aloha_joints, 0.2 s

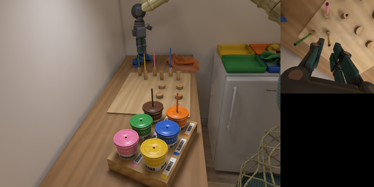R joints 130 34 25 79 -46 -64 -13, 866 -406 1022, 0 1 -100, -47 88 1, 26. Torso joints 634. Camera 555 854 1438, 23 -84 -49, -97 -22 -8
[2.261, 0.591, 0.443, 1.372, -0.799, -1.125, -0.222, 0.23, 0.634]

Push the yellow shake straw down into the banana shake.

[2.244, 0.590, 0.436, 1.379, -0.803, -1.099, -0.219, 0.23, 0.634]
